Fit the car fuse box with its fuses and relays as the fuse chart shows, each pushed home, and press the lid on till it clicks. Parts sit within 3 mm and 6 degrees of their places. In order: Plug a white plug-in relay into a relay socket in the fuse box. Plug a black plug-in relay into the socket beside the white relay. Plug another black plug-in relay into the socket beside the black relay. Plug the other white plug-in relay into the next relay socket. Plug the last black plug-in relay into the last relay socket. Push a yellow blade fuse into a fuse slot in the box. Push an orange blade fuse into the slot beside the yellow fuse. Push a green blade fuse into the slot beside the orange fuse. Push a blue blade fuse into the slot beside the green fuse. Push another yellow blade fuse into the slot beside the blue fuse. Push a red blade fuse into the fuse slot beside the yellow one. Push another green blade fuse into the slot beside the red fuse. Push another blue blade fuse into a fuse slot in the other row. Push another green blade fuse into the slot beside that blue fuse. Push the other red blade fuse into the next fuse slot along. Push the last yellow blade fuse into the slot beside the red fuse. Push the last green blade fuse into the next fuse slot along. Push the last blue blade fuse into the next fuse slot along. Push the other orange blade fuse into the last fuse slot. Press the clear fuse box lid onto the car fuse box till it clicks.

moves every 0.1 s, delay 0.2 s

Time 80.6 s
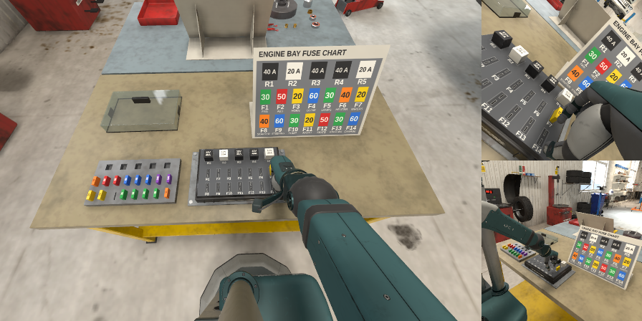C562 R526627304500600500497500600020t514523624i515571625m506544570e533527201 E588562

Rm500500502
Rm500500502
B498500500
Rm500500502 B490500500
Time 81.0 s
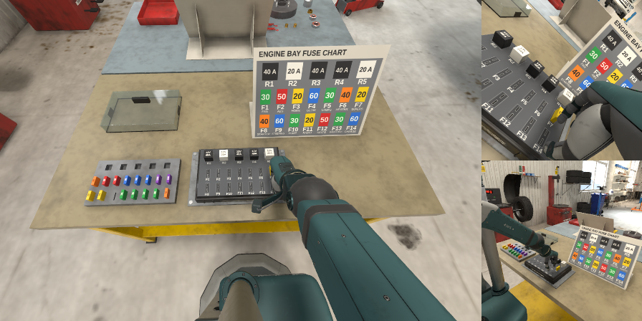C562 R526627304500600500497500600020t514523624i515572625m506544572e533527201 E588562

B479500500
Rm500499501 B467500500
B457500500
B448500500
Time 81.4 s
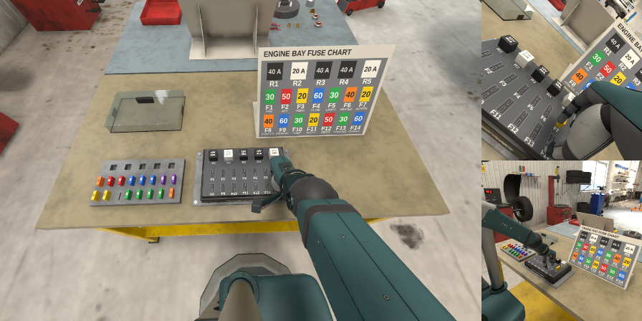C562 R526627304500600500497500600019t514523624i515571625m506544574e533527201 E588562

B441500500
B436500500
B433500500
B432500500
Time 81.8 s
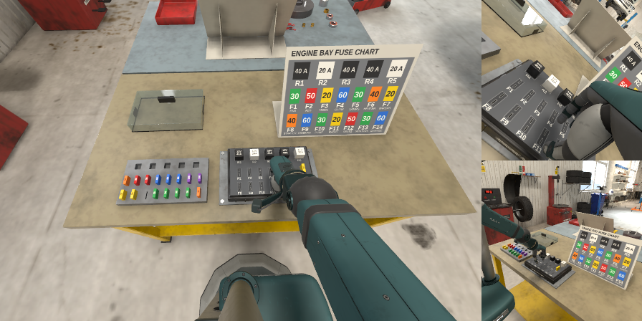C562 R526627304500600500497500600019t514523624i515571625m507543574e533527201 E588562

B433500500
B437500500
B442500500
B448500500
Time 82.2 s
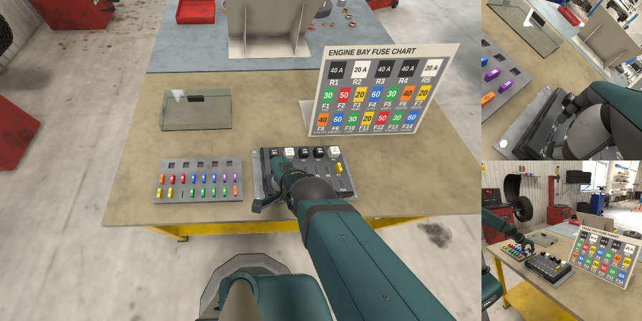C562 R526627304500600500497500600019t514523624i515571625m507543574e533527201 E588562

B457500500
B467500500
B478500500
B490500500
